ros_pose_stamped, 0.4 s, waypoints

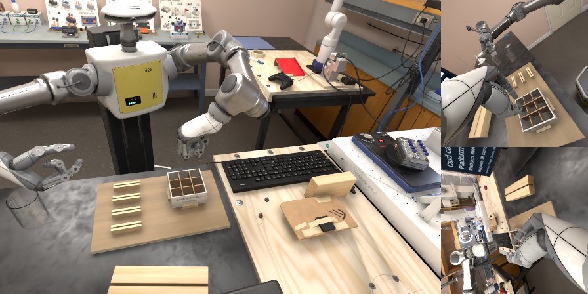R 589 -386 247, 6 99 16, 62 9 -78, 10, tips 15 32 134, 16 69 135, 7 47 80, -11 44 71. L 667 -108 172, 0 -1 -100, 34 94 -1, 6, tips 16 -34 135, 17 -66 136, 7 -47 80, -11 -43 71. Base. Camera 1118 -436 657, -56 55 -62, 64 76 9
right_pose: {position: {x: 0.5892, y: -0.3856, z: 0.2466}, orientation: {x: -0.619, y: -0.192, z: -0.266, w: 0.714}}
right_gripper: {position: 0.0099}
right_thumb: {thumb_x: 0.0155, thumb_y: 0.0319, thumb_z: 0.1345}
right_index: {index_x: 0.0164, index_y: 0.0693, index_z: 0.1355}
right_middle: {middle_x: 0.0069, middle_y: 0.0468, middle_z: 0.0797}
right_ring: {ring_x: -0.0109, ring_y: 0.0436, ring_z: 0.0708}
left_pose: {position: {x: 0.6671, y: -0.1078, z: 0.1717}, orientation: {x: -0.174, y: -0.985, z: 0.007, w: 0.001}}
left_gripper: {position: 0.0062}
left_thumb: {thumb_x: 0.0158, thumb_y: -0.0342, thumb_z: 0.1345}
left_index: {index_x: 0.0168, index_y: -0.0664, index_z: 0.1357}
left_middle: {middle_x: 0.0072, middle_y: -0.0467, middle_z: 0.0800}
left_ring: {ring_x: -0.0107, ring_y: -0.0434, ring_z: 0.0709}
base: {forward: 0.0000, left: 0.0000, turn_left: 0.000}

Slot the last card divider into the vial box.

finished: true
